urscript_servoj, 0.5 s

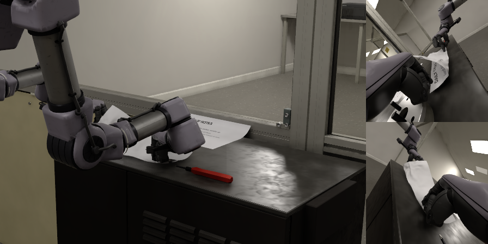R joints 11 -5 85 58 -63 -71, 541 -49 12, 28 45 -85, 45 72 53, 0, tips 21 44 80, 20 48 125, 5 44 75, -11 40 66, -27 38 60. L joints 26 14 67 76 -78 -81, 570 189 25, 16 -44 -88, -30 83 -47, 0, tips 21 -44 80, 20 -47 125, 5 -43 74, -11 -40 66, -27 -38 60. Torso joints 574. Base. Camera -633 -1075 515, 76 60 -25, 63 -78 1
servoj([0.1916, -0.0835, 1.4887, 1.0040, -1.0958, -1.2317]) # right
rq_move(255) # right
set_thumb([0.021, 0.044, 0.080]) # right
set_index([0.020, 0.048, 0.125]) # right
set_middle([0.005, 0.044, 0.075]) # right
set_ring([-0.011, 0.040, 0.066]) # right
set_little([-0.027, 0.038, 0.060]) # right
servoj([0.4507, 0.2376, 1.1654, 1.3236, -1.3679, -1.4098]) # left
rq_move(255) # left
set_thumb([0.021, -0.044, 0.080]) # left
set_index([0.020, -0.047, 0.125]) # left
set_middle([0.005, -0.043, 0.074]) # left
set_ring([-0.011, -0.040, 0.066]) # left
set_little([-0.027, -0.038, 0.060]) # left
set_torso([0.574])
set_base([0.000, 0.000, 0.0000])

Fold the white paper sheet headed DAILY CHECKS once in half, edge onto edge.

servoj([0.2112, -0.0894, 1.5533, 0.9364, -1.1710, -1.1566]) # right
set_thumb([0.021, 0.044, 0.081]) # right
set_index([0.020, 0.047, 0.124]) # right
set_middle([0.005, 0.043, 0.075]) # right
set_little([-0.027, 0.037, 0.060]) # right
servoj([0.4621, 0.2253, 1.1080, 1.3236, -1.3506, -1.4551]) # left
set_thumb([0.022, -0.045, 0.080]) # left
set_index([0.020, -0.048, 0.125]) # left
set_base([0.000, 0.000, 0.0001])
